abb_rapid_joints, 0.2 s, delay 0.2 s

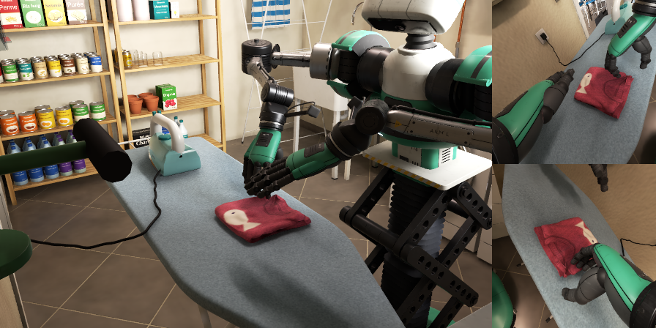R joints 103 53 -100 126 69 -61 50, 426 -75 920, -15 -3 -99, 86 49 -14, 52, tips 15 14 125, 21 80 126, 4 81 125, -13 81 122, -28 83 110. L joints 88 64 -76 118 85 -55 19, 479 114 987, -6 -18 -98, -78 62 -6, 30, tips 56 -104 74, 27 -144 97, 5 -153 102, -17 -145 97, -40 -123 85. Torso joints 237. Base. Camera 963 750 1388, -45 -80 -38, -87 50 -2
T_ROB_R: MoveAbsJ [102.9,52.8,-100.4,125.7,69.1,-61.2,50.5], vmax, fine, tool0;
T_ROB_R: g_MoveTo 52.1;
T_ROB_R: Set_thumb [14.9,13.5,124.5];
T_ROB_R: Set_index [21.3,80.5,125.6];
T_ROB_R: Set_middle [3.6,80.7,125.4];
T_ROB_R: Set_ring [-12.5,80.8,121.8];
T_ROB_R: Set_little [-27.8,82.6,109.7];
T_ROB_L: MoveAbsJ [87.6,63.9,-76.1,118.4,85.4,-54.6,19.4], vmax, fine, tool0;
T_ROB_L: g_MoveTo 29.5;
T_ROB_L: Set_thumb [55.6,-103.8,74.0];
T_ROB_L: Set_index [26.7,-143.5,96.6];
T_ROB_L: Set_middle [4.7,-153.1,102.2];
T_ROB_L: Set_ring [-17.2,-144.8,97.3];
T_ROB_L: Set_little [-39.8,-123.3,85.0];
Set_torso [236.6];
Set_base [0.0,0.0,0.0];

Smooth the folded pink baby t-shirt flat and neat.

T_ROB_R: MoveAbsJ [102.5,52.7,-100.7,125.6,68.5,-60.9,50.6], vmax, fine, tool0;
T_ROB_R: Set_thumb [14.5,13.7,124.7];
T_ROB_R: Set_index [21.2,80.7,125.6];
T_ROB_R: Set_ring [-12.4,80.5,121.8];
T_ROB_R: Set_little [-27.3,82.0,109.6];
T_ROB_L: g_MoveTo 29.6;
T_ROB_L: Set_thumb [56.0,-104.5,74.1];
T_ROB_L: Set_index [26.6,-143.5,96.6];
T_ROB_L: Set_middle [4.4,-152.9,102.5];
T_ROB_L: Set_ring [-17.0,-143.9,98.0];
T_ROB_L: Set_little [-39.8,-123.1,84.8];
Set_base [0.1,0.0,0.0];
